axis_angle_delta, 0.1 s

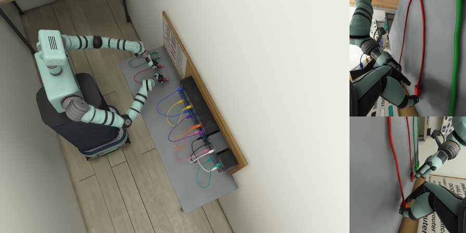R 629 -92 878, 68 -20 -71, 28 96 0, 3, tips 12 29 104, 13 51 105, 6 38 52. L 635 37 878, 70 -12 -70, 18 98 0, 17, tips 13 -19 104, 13 -60 105, 6 -37 62. Base. Camera 297 -947 2576, 16 31 -94, 91 -41 2

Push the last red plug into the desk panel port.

right position: 0.0 0.0 0.0; gripper: 0.0; thumb: 0.1 1.2 -0.4; index: 0.2 -1.2 -0.4; middle: 0.0 0.0 0.0
left position: 0.3 -0.1 -1.4; rotation: 0.09 -0.55 0.83 0.1; gripper: 1.1; thumb: 0.0 -0.5 0.0; index: 0.0 0.4 0.0; middle: 0.0 0.0 0.0
base: 0.0 0.0 0.0
